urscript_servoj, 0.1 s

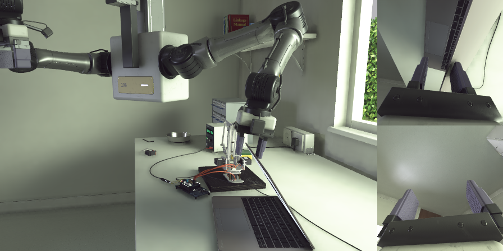R joints 92 7 -65 75 85 -115 67, 557 6 1177, 0 0 -100, 0 100 0, 94. L joints 39 117 -75 116 108 -46 29, 236 586 935, 11 -14 -98, -57 80 -18, 44. Torso joints 328. Base. Camera 967 926 1149, -79 -59 -18, -59 80 -1
servoj([1.6076, 0.1300, -1.1295, 1.3137, 1.4885, -2.0123, 1.1741]) # right
rq_move(0) # right
servoj([0.6734, 2.0364, -1.3052, 2.0323, 1.8781, -0.8099, 0.4997]) # left
rq_move(135) # left
set_torso([0.328])
set_base([0.000, 0.000, 0.0000])

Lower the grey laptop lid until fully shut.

servoj([1.6018, 0.1327, -1.1316, 1.3187, 1.4854, -2.0080, 1.1747]) # right
servoj([0.6317, 1.9196, -1.2743, 2.0699, 1.6662, -0.8060, 0.7429]) # left
set_torso([0.332])
set_base([0.000, 0.000, 0.0002])
